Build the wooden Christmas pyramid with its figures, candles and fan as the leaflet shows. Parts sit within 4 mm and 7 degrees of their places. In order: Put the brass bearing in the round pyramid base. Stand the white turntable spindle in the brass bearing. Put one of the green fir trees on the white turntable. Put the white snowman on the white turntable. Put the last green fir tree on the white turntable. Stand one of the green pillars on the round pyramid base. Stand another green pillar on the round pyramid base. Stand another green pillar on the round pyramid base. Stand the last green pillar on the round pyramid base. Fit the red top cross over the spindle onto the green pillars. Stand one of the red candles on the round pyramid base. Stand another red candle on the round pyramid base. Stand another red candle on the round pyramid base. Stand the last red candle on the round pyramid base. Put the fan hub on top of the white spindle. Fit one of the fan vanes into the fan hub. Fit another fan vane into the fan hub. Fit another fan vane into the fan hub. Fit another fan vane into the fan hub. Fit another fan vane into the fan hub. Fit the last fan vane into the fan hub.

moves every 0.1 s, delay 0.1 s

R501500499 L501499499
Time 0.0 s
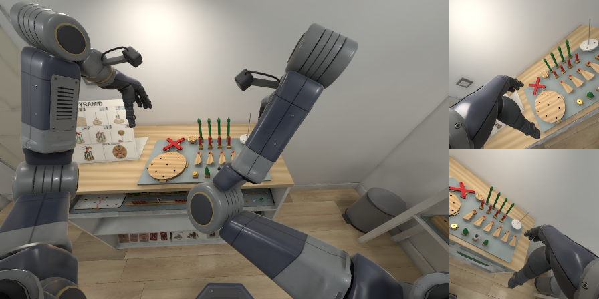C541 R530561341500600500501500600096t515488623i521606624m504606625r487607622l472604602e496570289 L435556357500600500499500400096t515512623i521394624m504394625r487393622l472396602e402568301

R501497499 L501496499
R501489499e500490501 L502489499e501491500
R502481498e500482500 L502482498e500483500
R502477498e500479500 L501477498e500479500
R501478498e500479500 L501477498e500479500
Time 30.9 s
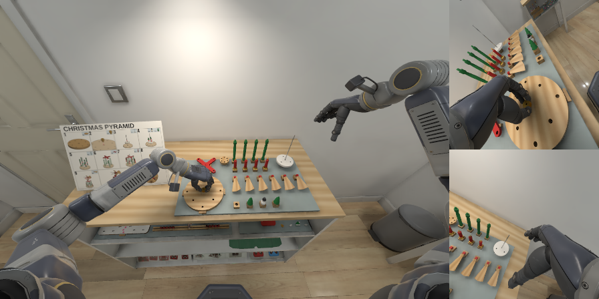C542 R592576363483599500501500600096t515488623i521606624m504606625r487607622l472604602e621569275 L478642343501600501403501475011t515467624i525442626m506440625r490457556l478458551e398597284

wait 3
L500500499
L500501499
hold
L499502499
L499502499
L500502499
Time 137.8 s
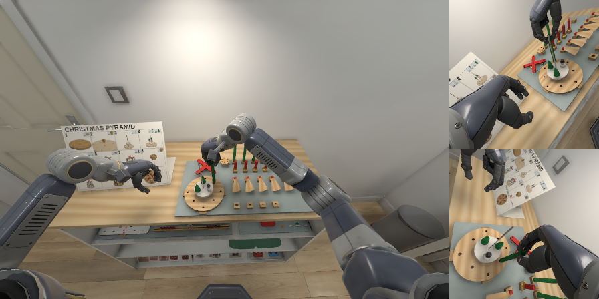C541 R489610354502600504419499559006t515535624i525556625m507557625r490543556l478542551e571593305 L436613330513599495464500407036t515479624i524428625m506427625r490460566l479461560e382594247

R501499499501500500500
hold
hold
R501500498
hold
R502501498
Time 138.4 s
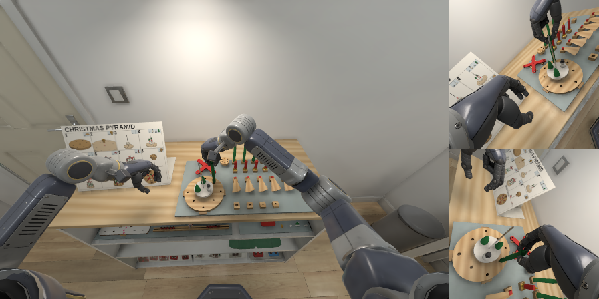C541 R489610354502600505419499559006t515535624i525556625m507557625r490543556l478542551e571594305 L436613330513599495464500407036t515479624i524428625m506427625r490460566l479461560e382594247

R502501498500500501500
R502502498t504516494i496488495
R502502498500500501500
R502502499
R501502499
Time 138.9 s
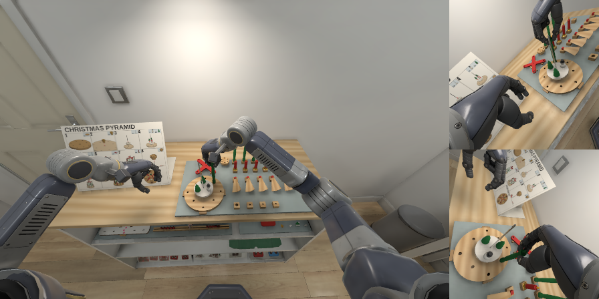C541 R489611353501600505419498559007t515535624i524557625m507556625r490543556l478542551e572595304 L436613330513599495464500407036t515479624i524428625m506427625r490460566l479461560e382594247

R501503499
R501504499
R501499499
hold
hold
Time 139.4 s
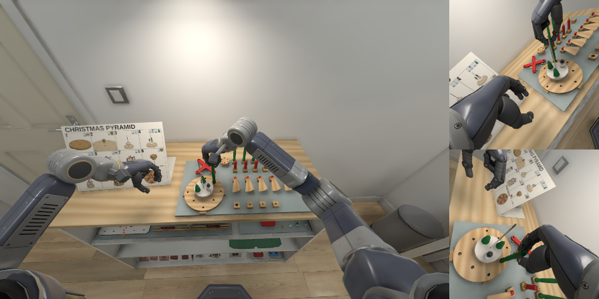C541 R489612354501600505419498559007t515535624i523557625m507556625r490543556l478542551e572595304 L436613330513599495464500407036t515479624i524428625m506427625r490460566l479461560e382594248

hold
hold
hold
hold
R501498499
R501497499
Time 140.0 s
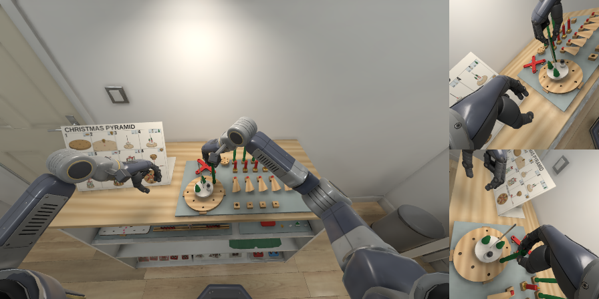C541 R489612353501600505419498559007t515535624i523557625m507556625r490543556l478542551e572595304 L436613330513599495464500407036t515479624i524428625m506427625r490460566l479461560e382594247

R500497499
hold
R500499500t502516495i498488496
R500499500
hold
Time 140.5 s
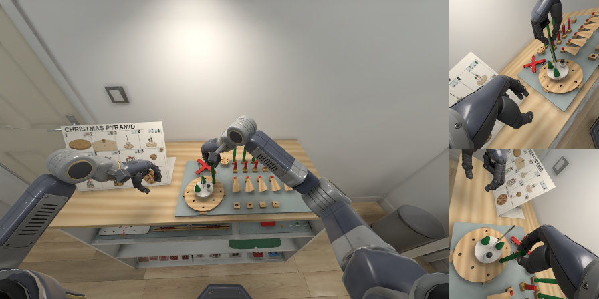C541 R489611354501600505419498559007t515535624i524557626m507556625r490543556l478542551e572595304 L436613330513599495464500407036t515479624i524428625m506427625r490460566l479461560e382594247

hold
Rt503520493i497486494m499493497
R501499498t504526489i496483492m499490495
R500499498t504526489m499489495
Rt504526489
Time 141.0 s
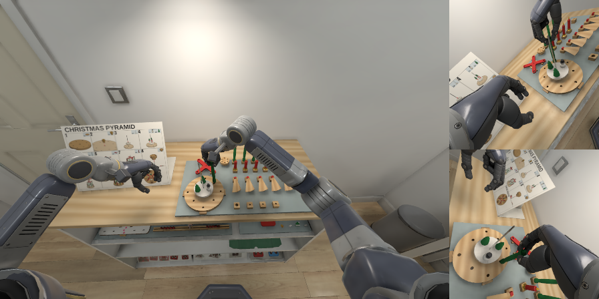C541 R489611354501600505419498559006t515535624i524556626m506556625r490543556l478542551e572595304 L436613330513599495464500407036t515479624i524428625m506427625r490460566l479461560e382594247

R500498499i497482492
hold
hold
hold
hold
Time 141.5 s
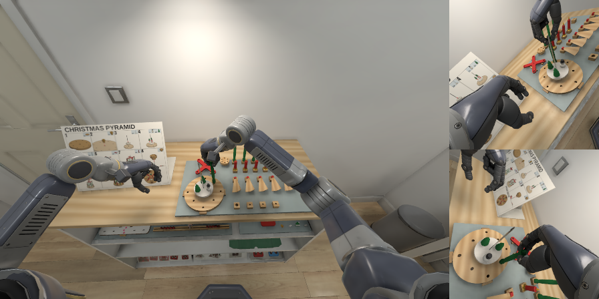C541 R488610353501600505419498559006t515536624i524557626m506556625r490543556l478542551e571594304 L436613330513599495464500407036t515479624i524428625m506427625r490460566l479461560e382594247

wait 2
R500500499
R499500500
R499501500
R500502499
R501503498
R501503499
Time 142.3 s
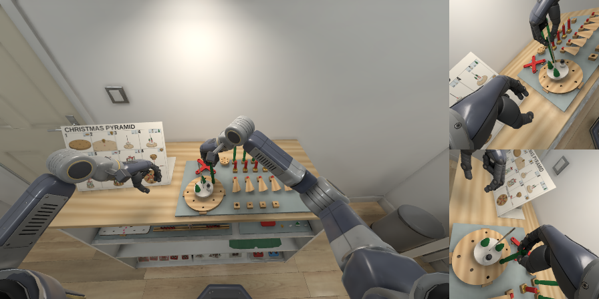C541 R488611354501600505419498559006t515536624i524557626m506556625r490543556l478542551e571595304 L436613330513599495464500407036t515479624i524428625m506427625r490460566l479461560e382594247

R501504499
R501505499
R501499499500500500500
hold
hold
